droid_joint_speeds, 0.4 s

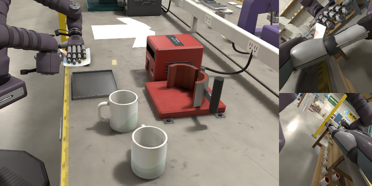R joints -16 65 46 100 16 40 -97, 240 303 824, -34 31 -89, -66 60 46, 32, tips 61 118 82, 27 160 110, 4 170 117, -18 161 111, -41 136 96. L joints -30 -52 -76 126 -7 59 -98, 240 452 821, 27 -24 -93, -62 70 -36, 114, tips 139 3 33, 27 -161 109, 5 -173 114, -18 -161 111, -41 -136 96. Torso joints 425. Camera 1119 -381 1366, -45 74 -50, 84 54 3

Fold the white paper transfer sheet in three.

[-0.05, 0.03, 0.00, -0.14, -0.03, 0.08, 0.05, 0.72, 0.000, 0.000, 0.000, 0.000, 0.000, 0.000, 0.000, 0.000, 0.000, 0.000, 0.000, 0.000, 0.000, 0.000, 0.000, 0.00, 0.00, 0.00, 0.00, 0.00, 0.00, 0.00, 0.00, 0.000, 0.000, 0.000, 0.000, 0.000, 0.000, 0.000, 0.000, 0.000, 0.000, 0.000, 0.000, 0.000, 0.000, 0.000, 0.000]
